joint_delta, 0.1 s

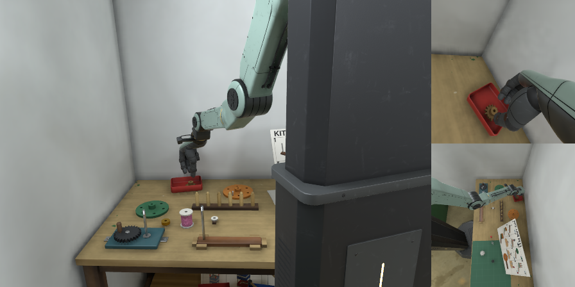R joints -10 23 52 3 -38 -5, 702 137 838, 0 0 -100, 97 23 0, 33, tips 19 30 149, 31 82 150, 8 83 150, -13 51 73. Torso joints 835. Base. Camera -502 328 1321, 93 -24 -29, -26 -96 -5

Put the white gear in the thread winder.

R510465608523425461503t500498500i500502500m500501500r500498505 B500500500
